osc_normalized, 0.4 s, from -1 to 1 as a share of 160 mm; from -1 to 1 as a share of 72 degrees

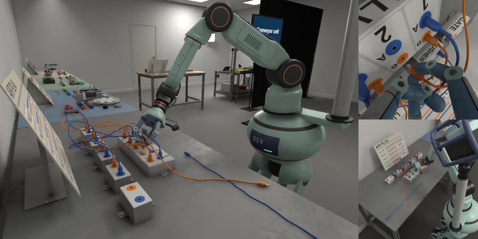R 595 -121 81, 66 46 -59, 47 35 81, 18, tips 0 28 102, 11 -3 141, -11 -3 141. Base. Camera 876 538 390, -53 -80 -30, -84 55 1

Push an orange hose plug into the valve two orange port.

[0.003, 0.002, -0.012, 0.009, -0.007, 0.000, 0.76, 0.000, 0.000, 0.000, 0.000, 0.000, 0.000, 0.000, 0.000, 0.000, 0.000, 0.000, 0.000]
